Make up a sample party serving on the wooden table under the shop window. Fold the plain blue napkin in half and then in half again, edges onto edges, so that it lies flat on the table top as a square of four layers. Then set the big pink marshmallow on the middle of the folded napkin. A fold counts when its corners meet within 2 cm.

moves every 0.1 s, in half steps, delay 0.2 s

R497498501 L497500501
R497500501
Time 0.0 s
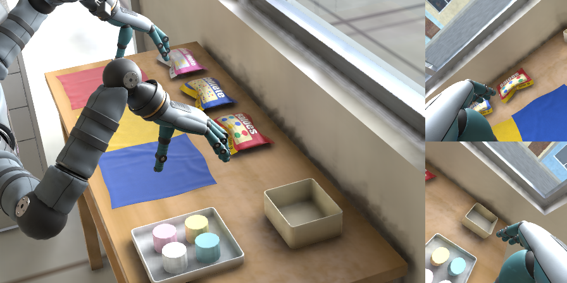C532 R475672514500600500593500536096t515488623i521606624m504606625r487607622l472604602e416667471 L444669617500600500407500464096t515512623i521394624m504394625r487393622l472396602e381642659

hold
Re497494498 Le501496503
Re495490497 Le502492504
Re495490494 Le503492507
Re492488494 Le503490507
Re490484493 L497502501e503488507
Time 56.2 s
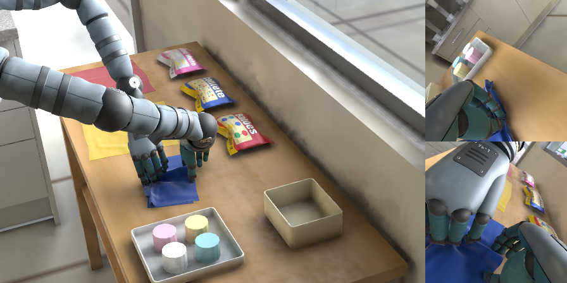C532 R468731592493600506482493598037t515523623i521575625m504575625r487576622l473578609e440651526 L443732587513599499482504598000t513458625i521446624m502451626r487453622l472451609e406633640

R494506491t500491501
R494498491t500491501
R496490492t500498501i500498500m500498500r500497500l500497500
R491486496t500504500m500499500r500495500l500495500
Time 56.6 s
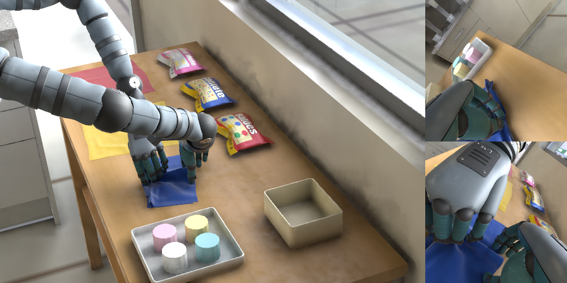C532 R468731591494600506482493598042t515519624i521575625m504575625r487576622l473578609e440651524 L443732587513599499482504598000t513458625i521446624m502451626r487453622l472451609e406633640

R481484496t501517497i500494499m500497499r500495500
R472488495502500501500t500504500i500498500m500498500r500499500l500499500
R469494496t501508499i500496500m500497500r500497500l500497500
R475500495t500495502i500501501m500500501r500502500l500501500
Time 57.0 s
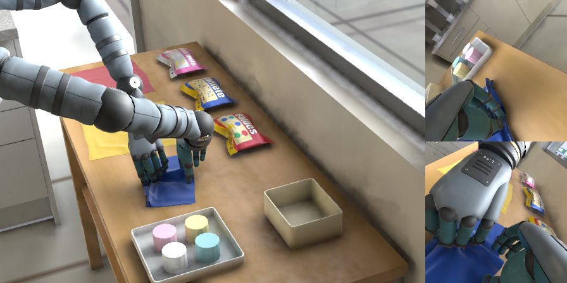C532 R465729590494600506482493598033t515525623i521571625m504573625r487571622l472573609e441648520 L443732587513599499482503598000t513458625i521446624m502451626r487453622l472451609e406633640

R482500498
R491500499i500502500
Rt500498500
hold
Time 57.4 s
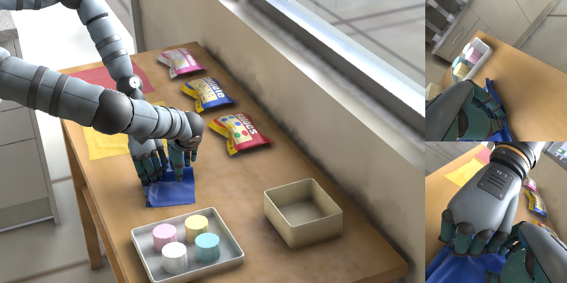C532 R461729589493600507482492598035t515522625i521571626m504573625r487573622l472574609e441647517 L443732587513599499482503598000t513458625i521446624m502451626r487453622l472451609e406633640

hold
R497508501
R497516501
R497518501
R497514501
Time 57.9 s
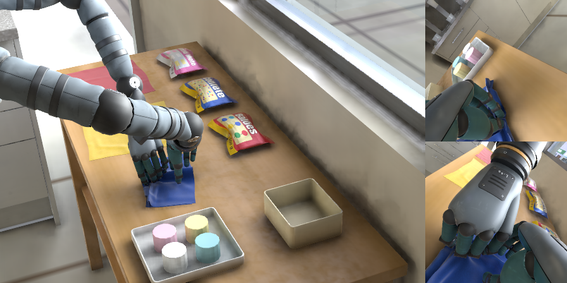C532 R461730589493600507482492598036t515521625i521572625m504573625r487573622l472574609e440649518 L443732587513599499482503598000t513458625i521446624m502451626r487453622l472451609e406633640

R497514498
Rt499501500
R494516498
Rt498501500
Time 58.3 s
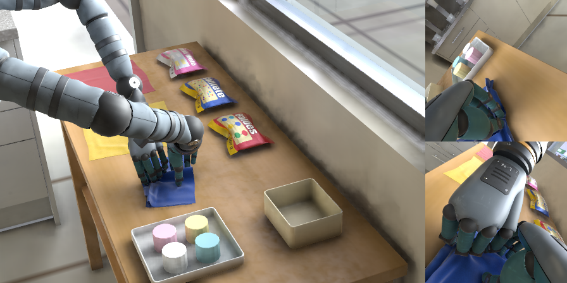C532 R461731589493600507482492598037t516521624i521572625m504573625r487573622l472574609e440649519 L443732587513599499482503598000t513458625i521446624m502451626r487453622l472451609e406633640

hold
hold
Rt498505500i500496500m500495500r500495500l500494500
Rt499504500
Rt499501500i500496500m500495500r500495500
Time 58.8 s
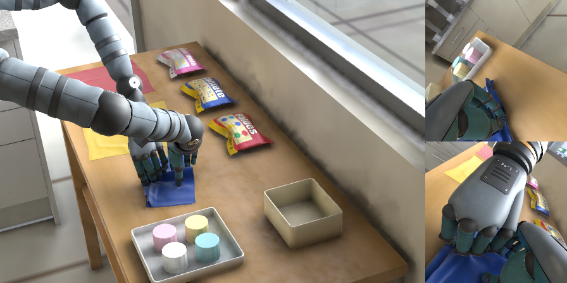C532 R461731589493600506482493598037t516520624i521572625m504573625r487573622l472574609e440649519 L443732587513599499482503598000t513458625i521446624m502451626r487453622l472451609e406633640

R494514498t499499500i500496500m500495500r500495500l500495500
Ri500496500m500495500r500495500l500495500
Ri500496500m500495500r500495500
Ri500495500m500495500r500495500l500496500
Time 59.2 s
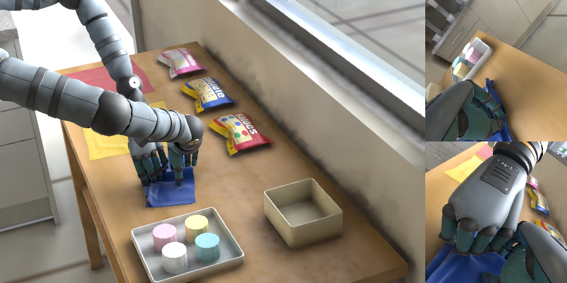C532 R461731589493600506482493598031t517521624i521567625m504566626r487566622l472567609e440649519 L443732587513599499482503598000t513458625i521446624m502451626r487453622l472451609e406633640

Ri500495500m500495500r500495500l500496500
Ri500495500m500494500r500494500l500496500
Ri500495500m500494500r500494500l500496500
Ri500495500m500494500r500494500l500496500
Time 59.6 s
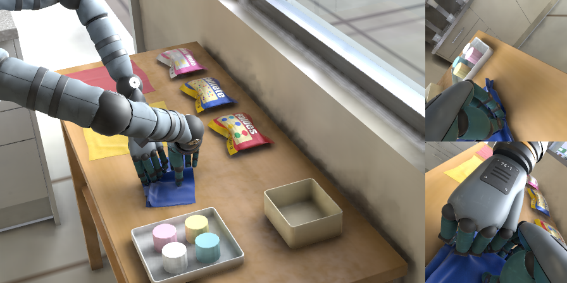C532 R461731590493600506482493598025t517520624i521561625m504560626r487560622l472561609e440649519 L443732587513599499482503598000t513458625i521446624m502451626r487453622l472451609e406633640

Ri500495500m500494500r500494500l500496500
Ri500495500m500494500r500494500l500495500
Ri500495500m500494500r500494500l500495500
Ri500494500m500495500l501495500
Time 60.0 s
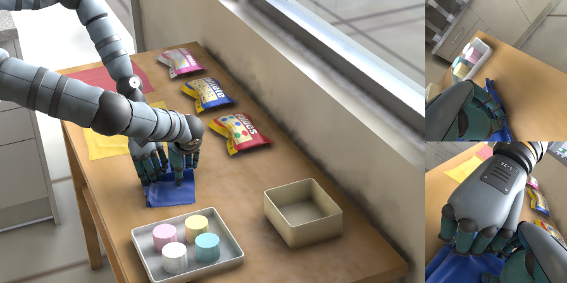C532 R461731590493600506482493598019t517520624i521555626m504552626r487553622l472557609e440649519 L443732587513599499482503598000t513458625i521446624m502451626r487453622l472451609e406633640

Ri500494499l501495500
Rt499509500i500496499m500498499
Rt500521496i499492496m500496497r500499500
Rt501533491i498487494m501493496
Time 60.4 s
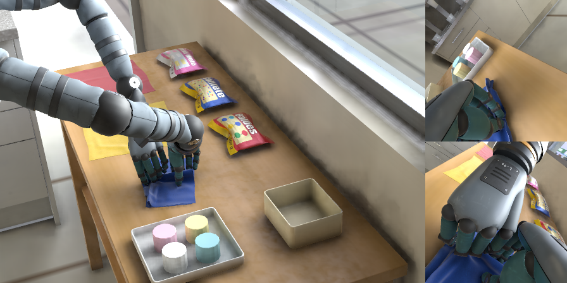C532 R461731590493600506482493598012t516520624i521548625m504546625r487548622l472550609e440649519 L443732587513599499482503598000t513458625i521446624m502451626r487453622l472451609e406633640

Rt502532489i498485493m501493496
hold
Rt502527489
Rt502528489
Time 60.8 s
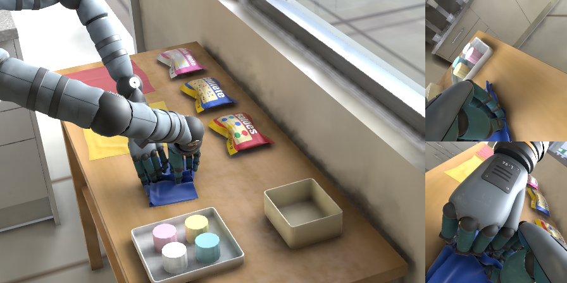C532 R461732590493600506482493598000t517532623i522545624m505544624r487547622l473549609e440650519 L443732587513599499482503598000t513458625i521446624m502451626r487453622l472451609e406633640

Ri497485492
hold
Rt502528489
hold
hold
Ri497484492
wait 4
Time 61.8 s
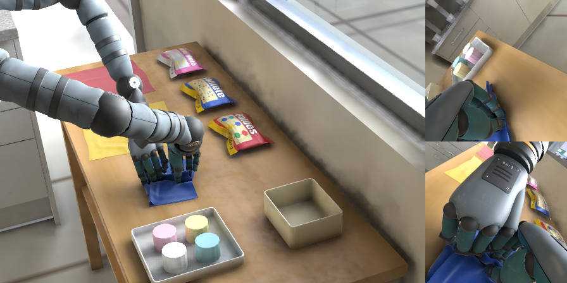C532 R461732590493600507482492598000t517533623i521547624m505544624r487547622l473549609e440650519 L443732587513599499482503598000t513458625i521446624m502451626r487453622l472451609e406633640

R495496504 L496496499
R494480508 L498480499
R495462514 L500462500
R493450510 L496448499t505470486i499512495m503510495
R493442500 L496438492t504478491i500508497m503508496
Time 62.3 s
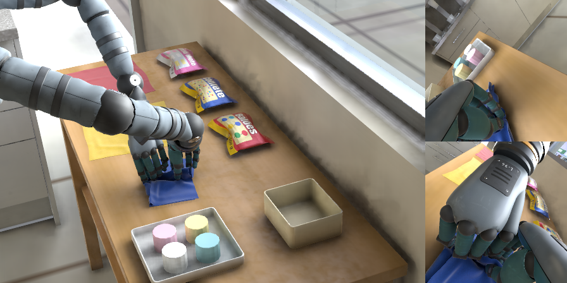C532 R461728591493600507482492598000t516534623i521547625m505544624r487547622l473549609e441647518 L444728587512599499482503598000t513458625i521446624m502451626r487453622l472451609e406629641

R497440491 L498434484t503484494i500505499m503506497
R501440477 L501434474
R502442465 L502436465
R501448452 L503442453
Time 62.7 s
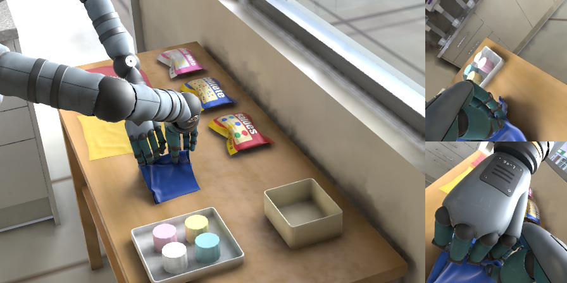C532 R461715589493600507482492598000t516534623i521547625m505544624r487547622l473549609e443637513 L443714584512599499482504598000t514458625i521445625m504450627r487453622l472451609e407616640

R502456443 L502450443
R504466437 L504464437
R504476437 L504476437
R502488448 L504488447e510502463
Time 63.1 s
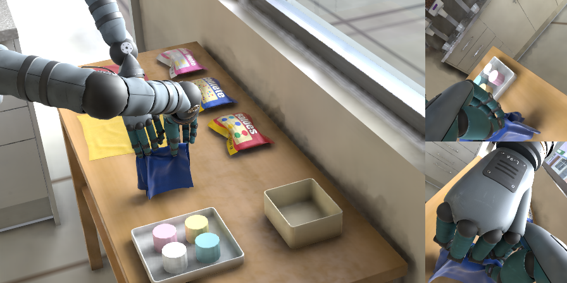C532 R462705577493600507482492598000t516534623i521547625m505544624r487547622l473549609e440631501 L445703572512599499482503598000t515458625i521445625m504450627r487453622l472451609e408607630

R501494462 L503494461e507510478
R499498480 L499498480e505508486
hold
hold
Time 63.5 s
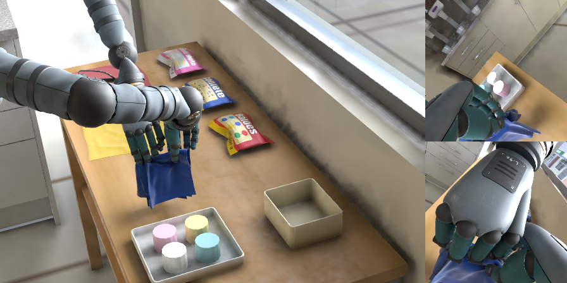C532 R463704568493600507482492598000t516534623i521547625m505544624r487547622l473549609e438630494 L446701563512599499482503598000t515458625i521445625m504450627r487453622l472451609e410607624

hold
hold
hold
hold
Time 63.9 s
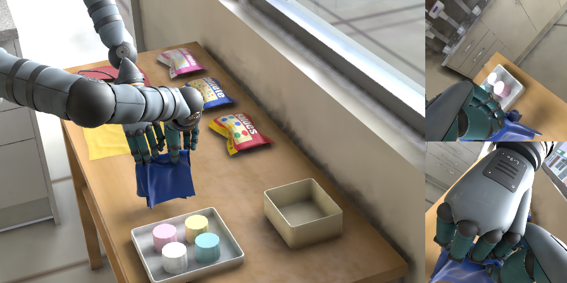C532 R463703568493600507482492598000t516534623i521547625m505544624r487547622l473549609e438630494 L446701563512599499482504598000t515458625i521445625m504450627r487453622l472451609e410607624

hold
hold
L497500501
hold
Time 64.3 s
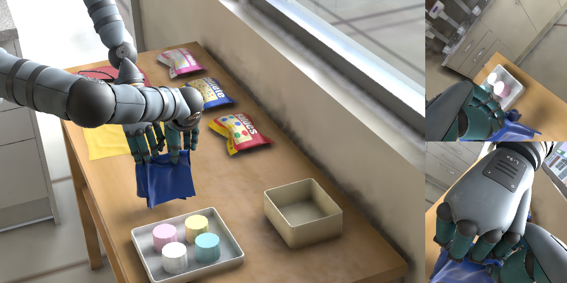C532 R463703568493600507482492598000t516534623i521547625m505544624r487547622l473549609e438630494 L446701563512599499482504598000t515458625i521445625m504450627r487453622l472451609e410607624

hold
hold
hold
hold
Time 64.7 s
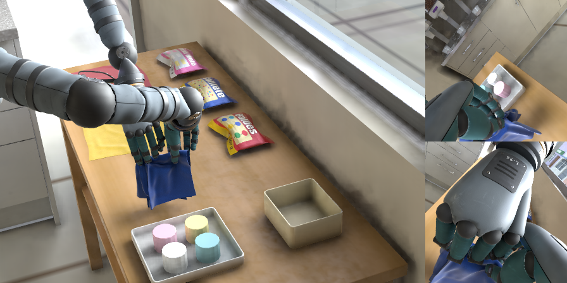C532 R463704568493600507482492598000t516534623i521547625m505544624r487547622l473549609e438630494 L446701563512599499482504598000t515458625i521445625m504450627r487453622l472451609e410607624

hold
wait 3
R495510514488500497500 L494508513488500497500
R491520528477500494500 L492518526476500496500
R490524539470500494500 L490524539470500494500t502482493i499507497m501508496
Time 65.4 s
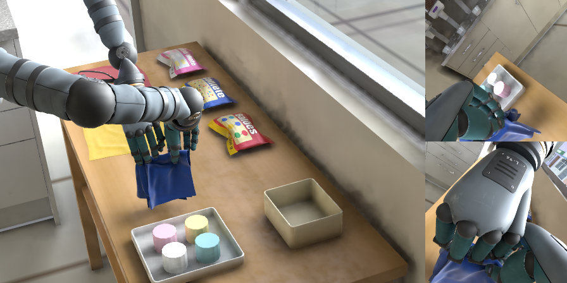C532 R463704568493600506482493598000t516534623i521547625m505544624r487547622l473549609e439629496 L446701562513599498482505598000t515458625i521445625m504450627r487453622l472451609e410609628

R490526544470500494500 L490526544468500493500t502484494i499506498
R487524547471500492500 L487526547470500494500t502482493i499507497
R487522547473500494500 L487524551475500495500e443590570
R487522551482500495500 L487524554477500494500t502484494i499506498m500508496e440578556
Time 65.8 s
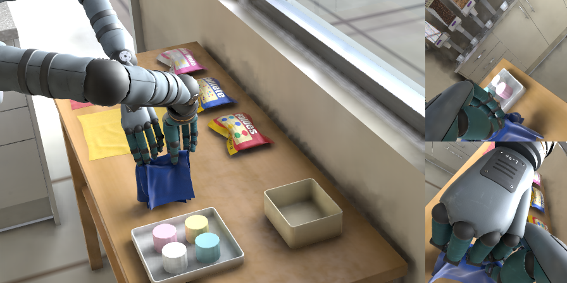C532 R461710576497599484482515597000t516534623i521547625m505544624r487547622l473549609e444625512 L444706570516596476483527595000t515458625i521445625m504450627r487453622l472451609e402629649

R486524553491500496500 L486528556481500496500t502482493i499507497
R486526553498500499500 L486532556485500497500t502484494i499506498
R487530551506500502500 L487536554487500498500
R488532550512500501500 L488540553488500497500
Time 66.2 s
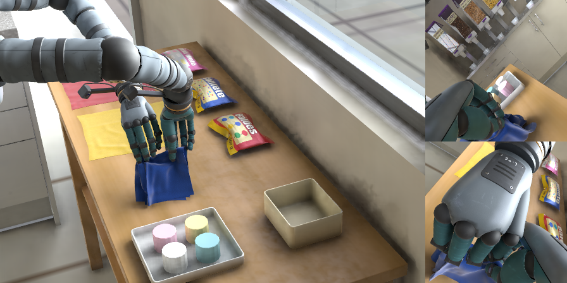C532 R459715587500596472483528594000t516534623i521547625m505544624r487547622l473549609e446627528 L442712582520590460484543589000t514458625i521445625m503450627r487453622l472451609e390643659

R487534547513500502500 L488542550489500498500
R488536543516500501500 L488544545491498499500
R489534538518500502500 L491542542493498500500
R491530535518500502500 L491536538496500499500
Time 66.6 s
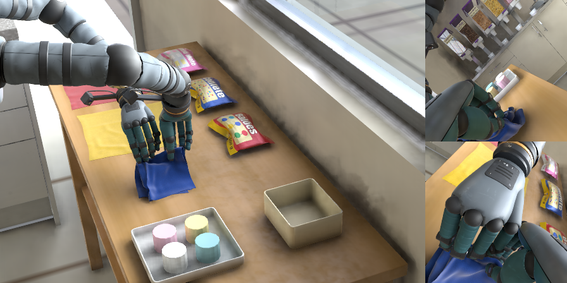C532 R457723599498598480482520596000t516534623i521547625m505544624r487547622l473549609e444636534 L440721593521586453485551585000t514458625i521445625m503450627r487453622l472451609e383653660

R490524532515500503500 L492530533
R492516526513500502500 L491522528
R493510522510500500500 L491514523
R494504515507502500500 L495506518
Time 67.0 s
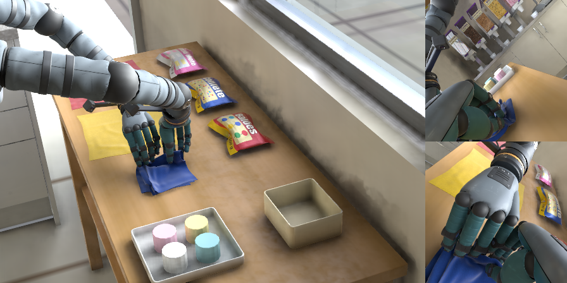C532 R455729607496600491482508598000t516534623i521547625m505544624r487547622l473549609e441645537 L438729602522584450485553583000t514458625i521445625m503450627r487453622l472451609e381657658

R495502511506500502500t502526489 L496502509
R497500505t501521492i499490495m499499498r500503500l499503500 L497500505t502489496i500504498m501504497r500497500l500497501
R497498501t500512498i500500499m499506500r500507500l500506500 Lt501496498i500503499m501500498r500495500l500496501
R497494501t499499501i500514502m499516502r500512500l499512500 L497496501t501507499i500496500m501491498r500490500l501492500
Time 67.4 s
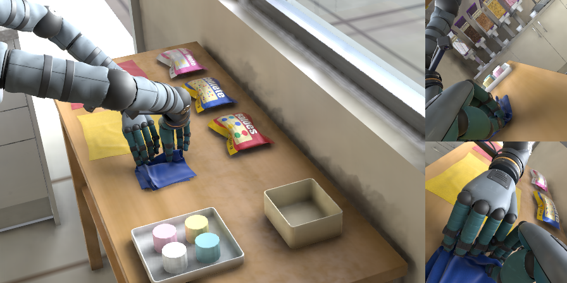C532 R455731611495600496482503598000t516534623i521547625m505544624r487547622l473549609e440648538 L437730605522584450485553583000t514458625i521445625m503450627r487453622l472451609e380658658

R497492501t498502501i500509500m500511501r500508500l500506500 L497494501t500503500i500501501m500496499r500494500l500495500
R497492501t498494501i500513499m500513501r500508500l499509500 L497492501t500509500i500495501m500491499r500491500l500491500
R497492501t499498500i500503499m500503500r500503500l501503500 L497492501t500505500i500498500m500496500r500495500l500494500
R496490499t500493500i500506500m500507500r500507500l500508500 L499490502503500499500t500509500i500492499m500492500r500491500l500493500
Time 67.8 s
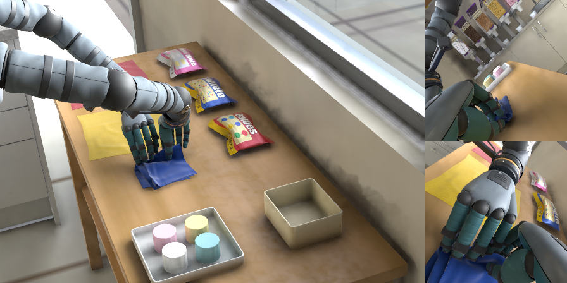C532 R455730611495600497482503598007t515536624i521558625m504557625r487557622l472559609e440647539 L437730606522584450485553583003t515462624i521443626m504444625r487445622l472444609e380657659

R497484501t500497500i500501501m500502500r500504500l501504500 L499484502506500502500t500502500i500498500m500499501r500498500l500497500
R498474503t500492500i500507500m500508500r500509500l500509500 L497474501515500503500t500506500i500493500m500494500r500494500l500493500
R498464503t500497500i500502500m500502500r500503500l500503500 L497462501524500504500t500502500i500497500m500498500r500498500l500496500
R496452502504500501500t500493500i500507500m500507500r500507500l500507500 L499450497530502506500t500508500i500492500m500492500r500492500l500491500
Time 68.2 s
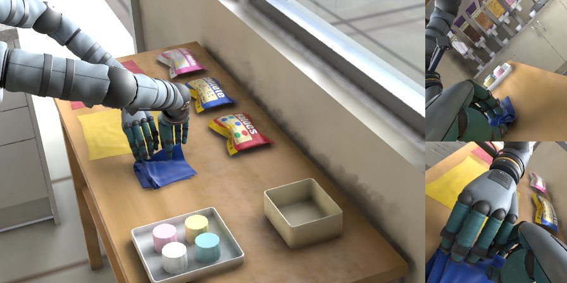C532 R455727612495600496482503598018t515530624i521564625m504564625r487564622l472566609e441645538 L437727607521586453484550585016t515469624i521438625m504438625r487437622l472437609e380652662

R498444496507502500500t500498500i500502500m500502500r500502500l500502500 L498442499532500507500t500508500i500492500m500492500r500492500l500492500
R509438480504504501500t500494500i500506500m500506500r500506500l500506500 L494438508523494506500
R519440462502506501500t500498500i500502500m500502500r500502500l500502500 L490440522510488507500i500497500
R518454442501512498500t500495500i500505500m500504500r500504500l500504500 L486454539506480509500
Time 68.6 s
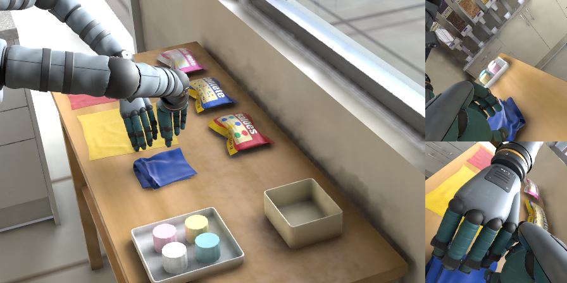C532 R455716612495600500483500598030t515525624i521569625m504570625r487570622l472572609e444637533 L437716608517595473482530594032t515477624i521429625m504430625r487429622l472427609e381635668

R513474424499516497500i500502500 L482470551508474510500
R513482417499516497500t500496500i500504500m500503500r500503500l500503500 L481480557508474510500
R511484416498516499500i500502500m500502500l500502500 L481482557507472512500
R511484416498516499500t501497500i500503500m500503500r500503500l500503500 L482482558508472513500e467468514
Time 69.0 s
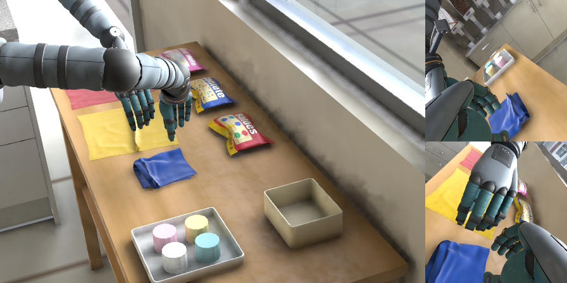C532 R459708599497600500492499600038t514520624i521574625m504574625r487574622l472576609e445628518 L434707618515597481465523591036t515479624i521428625m504428625r487427622l472425609e374624673

R514484415499516497500i500502500l500503500 L482482558509472511500e465474512
R513484417499516497500t500497500i500502500m500503500r500503500l500503500 L481482557509472511500e467472509
R513484417498516499500t500497500i500502500l500502500 L481480557509472511500e468474507
R513484417498514499500i500502500m500502500r500502500l500502500 L482480558508472513500e469476506
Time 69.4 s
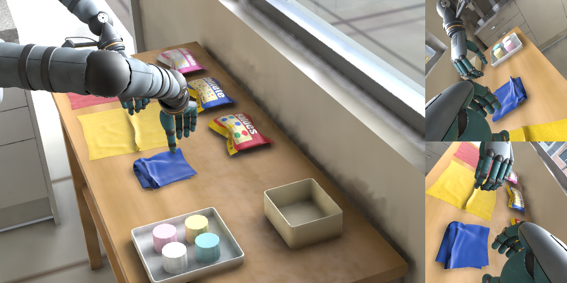C532 R462704580499600501505499600044t515517624i521577625m504577625r487577622l472579609e441622501 L430704631510599490445514582036t515479624i521428625m504428625r487427622l472425609e366617676

R511484423498514499500i500502500 L483482556507474512500e473478504
R505492453498510499500 L489490534505484506500e487488501
R501496484
L497500501
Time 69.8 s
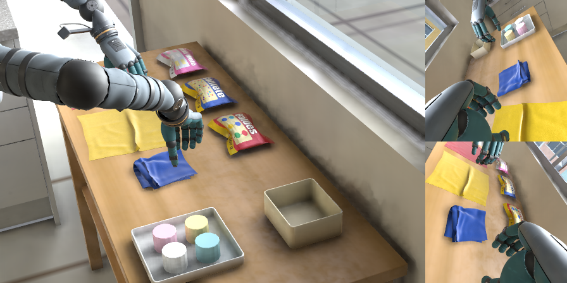C532 R465701564500600500516500599049t515515624i521579625m504579625r487579622l472582609e435620489 L427700644503600496429505570036t515479624i521428625m504428625r487427622l472425609e359613678

R499500502
R499502504500498500500 L500500493500502500500t500503500i500497500m500497500r500497500l500497500
R506514519499488497500 L508510464500508500500t500508500i500492500m500492500r500492500l500492500e531510494
R513526538502478494500 L517520436501516498500t500514500i500486500m500487500r500487500l500487500e547520491
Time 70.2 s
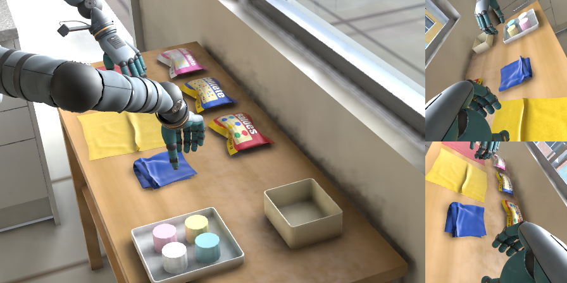C532 R465701563500600500516500599049t515515624i521579625m504579625r487579622l472582609e435620489 L427700645503600497428504570036t515479624i521428625m504427625r487427622l472425609e359613678

R518534548502474494500 L525524425501520498500t500513500i500487500m500487500r500487500l501490500e558526486
R521534548500476493500 L525524425501520498500e561526481
R519532547500476493500 L521524423502518497500l500497499e562524477
R517532546501474491500 L521522423501518496500e567520469
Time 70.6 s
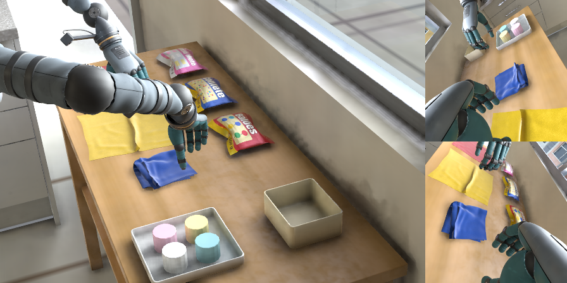C532 R469707572503600500500500600049t515515624i521579625m504579625r487579622l472582609e440628500 L431705631503600498437504578064t515492624i521414625m504414625r487413622l472412609e371617674

R517532546503474492500 L521522423501520496500e564524466
R517532546502474494500 L523522424501520498500l500499500e563524461
R516536545500476493500 L522522425501518498500e560526458
R513538538500478493500 L521524427501518496500
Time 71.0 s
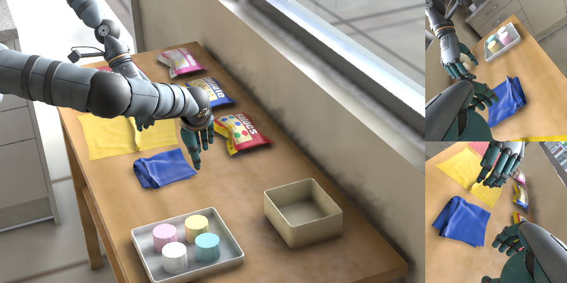C532 R474715582508600502481499598049t515515624i521579625m504579625r487579622l472582609e443637513 L436710615504600498449504586068t515494624i521412625m504412625r487411622l472409609e385621667

R505538528501486496500 L517524436501518496500
R500538517 L513524449501516498500
R498534511 L509528462
R497528505501500498500 L504530476498504499500
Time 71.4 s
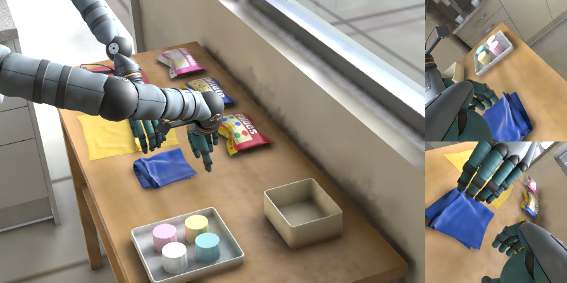C532 R477723590511599504468500595049t515515624i521579625m504579625r487579622l472582609e442646525 L441716600506600499462503592068t515495624i521412625m504412625r487411622l472409609e395627658

R496524502 L500524490
R496522499 L497516498501500498500
R494514498 L497510501
R494508498 L497510501
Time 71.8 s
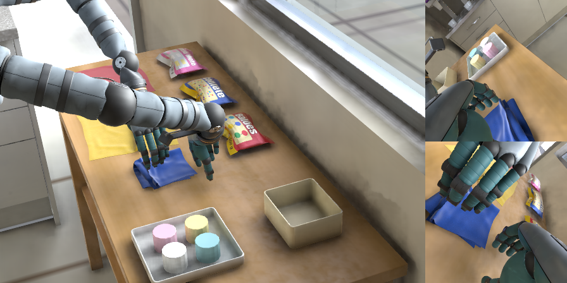C532 R478730591511599504468500595049t515515624i521579625m504579625r487579622l472582609e440650529 L443721595506600498465504594068t515495624i521412625m504412625r487411622l472409609e397632655

R492502497 L497510498
R487502494 L497510498
R486502493 L497510498
R485502490 L494512498
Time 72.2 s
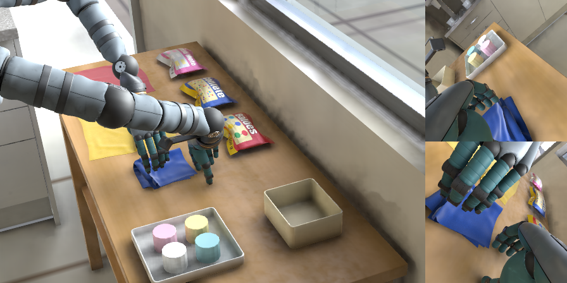C532 R477732591511599505468499595049t515515624i521579625m504579625r487579622l472582609e440651528 L442724595506600499465503594068t515495624i521412625m504412625r487411622l472409609e397634654

R486502488 L494514498
R487502487 L494514498
L494514498
L492516497
